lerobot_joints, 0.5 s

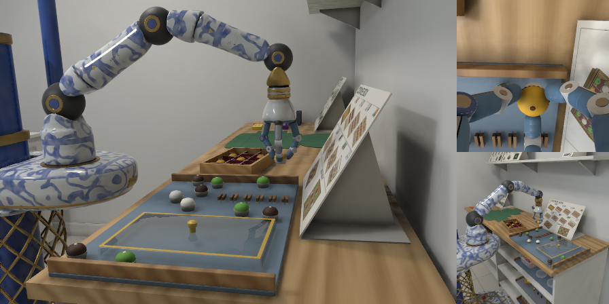R joints -5 50 -2 64 2 66 33, 652 42 89, 1 0 -100, 87 -50 1, 28, tips 0 -21 146, 19 11 146, -20 11 146. Torso joints 505. Base. Camera 729 -1019 307, -20 96 -19, 98 19 -4
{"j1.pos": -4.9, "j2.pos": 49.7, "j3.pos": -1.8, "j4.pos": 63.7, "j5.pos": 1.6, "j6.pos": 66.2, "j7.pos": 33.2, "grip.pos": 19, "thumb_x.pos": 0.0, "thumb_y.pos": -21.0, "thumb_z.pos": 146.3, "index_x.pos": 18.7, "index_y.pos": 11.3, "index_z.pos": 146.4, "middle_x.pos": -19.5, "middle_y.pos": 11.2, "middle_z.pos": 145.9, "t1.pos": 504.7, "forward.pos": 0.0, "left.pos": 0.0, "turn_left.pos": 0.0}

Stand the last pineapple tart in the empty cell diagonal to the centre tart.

{"j1.pos": -12.8, "j2.pos": 42.1, "j3.pos": 0.4, "j4.pos": 76.8, "j5.pos": -0.2, "j6.pos": 61.1, "j7.pos": 34.2, "grip.pos": 9, "thumb_x.pos": 0.0, "thumb_y.pos": -14.9, "thumb_z.pos": 144.1, "index_x.pos": 10.9, "index_y.pos": 6.8, "index_z.pos": 143.2, "middle_x.pos": -12.2, "middle_y.pos": 6.9, "middle_z.pos": 143.0, "t1.pos": 504.6, "forward.pos": 0.1, "left.pos": -0.3, "turn_left.pos": 0.0}
